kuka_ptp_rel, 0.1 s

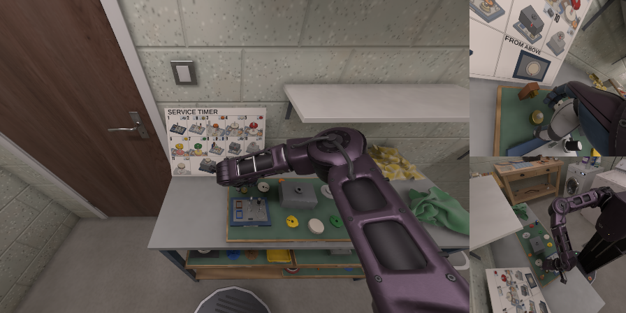R joints 95 -4 -122 91 64 -80 132, 490 67 55, -1 -1 -100, 87 -49 0, 43, tips 12 12 105, 20 67 105, 6 67 106, -8 34 55, -18 33 49. Torso joints 709. Base. Camera 131 18 573, 70 17 -70, 23 -97 0

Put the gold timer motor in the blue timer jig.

PTP_REL {A1 -1.66, A2 0.22, A3 0.35, A4 -0.82, A5 -1.46, A6 -0.34, A7 -0.32}
GRIP(42.8)
